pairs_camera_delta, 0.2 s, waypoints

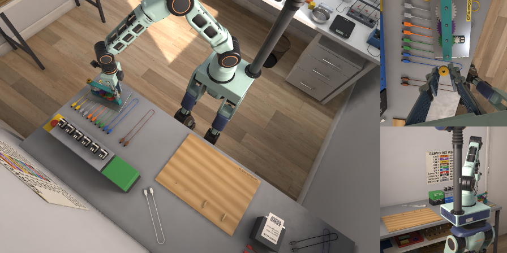R -365 -176 1137, -11 40 91, 15 -90 41, 25. Base. Camera 1173, 11 -40 -91

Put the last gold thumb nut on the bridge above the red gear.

position x=-18 y=-15 z=+6 rotation rx=+0.5 ry=-1.5 rz=-3.3 grip=-6 | base forward=+0 left=+0 turn_left=+0.0
